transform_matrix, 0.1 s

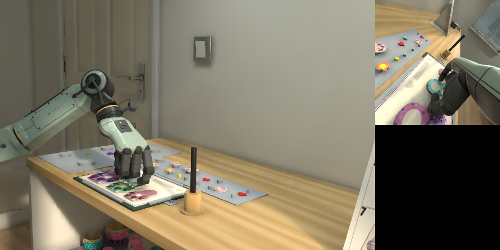R 373 -499 814, 0 -1 -100, -32 -95 1, 24, tips 23 26 129, 22 85 130, 8 53 77, -14 51 68. Camera -414 -1090 1140, 86 48 -18, 49 -87 3
matrix: 0.948 -0.317 0.000 0.373 -0.317 -0.948 -0.008 -0.499 0.002 0.007 -1.000 0.814; gripper: 0.024; thumb: 0.023 0.026 0.129; index: 0.022 0.085 0.130; middle: 0.008 0.053 0.077; ring: -0.014 0.051 0.068

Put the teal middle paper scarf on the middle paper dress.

matrix: 0.948 -0.317 0.019 0.375 -0.317 -0.948 -0.010 -0.500 0.021 0.004 -1.000 0.813; gripper: 0.009; thumb: 0.023 0.033 0.127; index: 0.023 0.079 0.128; middle: 0.008 0.053 0.076
